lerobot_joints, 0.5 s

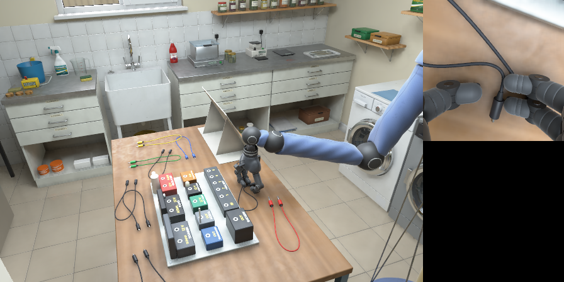R joints 17 3 5 91 4 -108 57, 775 -329 3, 1 0 -100, 39 -92 0, 24, tips 0 -25 159, 15 21 158, -15 24 160. Torso joints 944. Base. Camera 1071 732 871, -11 -86 -50, -99 14 -3
{"j1.pos": 16.9, "j2.pos": 3.2, "j3.pos": 5.4, "j4.pos": 91.1, "j5.pos": 4.3, "j6.pos": -107.7, "j7.pos": 56.7, "grip.pos": 16, "thumb_x.pos": 0.0, "thumb_y.pos": -24.8, "thumb_z.pos": 158.6, "index_x.pos": 15.2, "index_y.pos": 20.6, "index_z.pos": 158.4, "middle_x.pos": -15.2, "middle_y.pos": 23.8, "middle_z.pos": 159.8, "t1.pos": 943.7, "forward.pos": 0.0, "left.pos": 0.0, "turn_left.pos": 0.0}

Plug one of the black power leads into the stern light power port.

{"j1.pos": 17.1, "j2.pos": 3.5, "j3.pos": 5.3, "j4.pos": 92.9, "j5.pos": 4.6, "j6.pos": -109.7, "j7.pos": 57.0, "grip.pos": 18, "thumb_x.pos": 0.0, "thumb_y.pos": -25.6, "thumb_z.pos": 158.7, "index_x.pos": 15.2, "index_y.pos": 25.6, "index_z.pos": 161.4, "middle_x.pos": -15.2, "middle_y.pos": 23.5, "middle_z.pos": 159.6, "t1.pos": 943.5, "forward.pos": 0.0, "left.pos": 0.0, "turn_left.pos": 0.0}
